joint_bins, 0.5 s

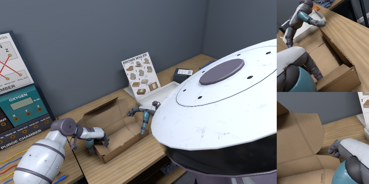R joints 42 48 -25 119 52 -51 69, 672 -143 58, 5 76 -64, 98 -16 -11, 119, tips 22 -39 136, 30 154 137, 6 154 137. L joints 78 42 -57 101 89 -71 -42, 670 86 33, 1 0 -100, -2 100 -1, 28, tips 21 -24 153, 22 -91 155, 8 -54 93. Torso joints 454. Base. Camera 16 202 808, 70 -42 -57, -56 -82 -9

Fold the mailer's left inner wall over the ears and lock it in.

155 144 124 122 158 97 109 255 128 126 127 128 129 127 128 129 127 128 128 128 128 128 128 128 57 129 127 128 128 128 128 129 128 129 128 128 128 128
